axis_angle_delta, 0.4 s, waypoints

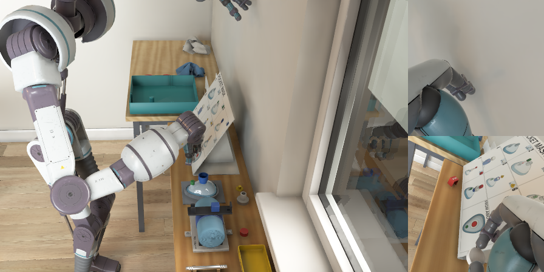R 500 -49 108, 0 0 -100, 6 100 0, 11, tips 24 36 133, 26 80 135, 9 56 79. L 623 168 637, 82 -6 -57, -11 -99 -4, 119, tips 21 13 152, 30 -130 154, 6 -130 154. Camera 773 -1442 1131, -14 83 -54, 98 19 4

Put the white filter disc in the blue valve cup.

right position: 6.1 -5.3 -0.1; rotation: -0.02 0.01 -1.00 13.3; gripper: 0.0; thumb: 0.0 0.6 -0.2; index: 0.1 -0.5 -0.2; middle: 0.0 0.0 0.0
left position: 0.0 0.1 0.0; rotation: 0.17 0.51 0.85 0.1
